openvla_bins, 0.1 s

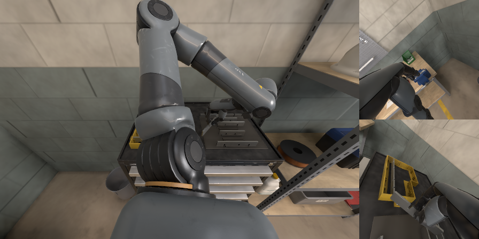R 144 10 539, -12 71 69, -81 -47 34, 0, tips 16 39 122, 24 55 124, 6 54 124, -14 43 57. L -443 81 59, 0 78 63, 100 6 -7, 96, tips 17 13 122, 29 -106 123, 6 -107 125, -18 -107 121. Head -85 39. Camera 437, 0 -78 -63

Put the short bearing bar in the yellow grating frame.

112 125 132 128 101 106 0 128 128 128 128 128 128 128 128 128 128 128 128 128 128 128 128 128 128 255 128 128 128 128 128 128 128 128 128 128 128 128 128 128
